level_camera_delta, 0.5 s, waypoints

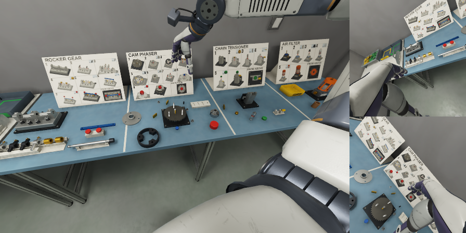R 27 231 502, 0 100 0, -51 0 86, 96, tips 15 -12 123, 21 106 124, 4 106 125, -13 107 122, -28 104 102. L -522 220 18, 0 100 0, 51 0 -86, 96, tips 15 12 123, 21 -106 124, 4 -106 125, -13 -107 122, -28 -104 102. Base. Head -31 46. Camera 582, 0 72 70, 100 0 0

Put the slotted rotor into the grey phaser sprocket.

R688468541510539504500 L500500500 B500500500
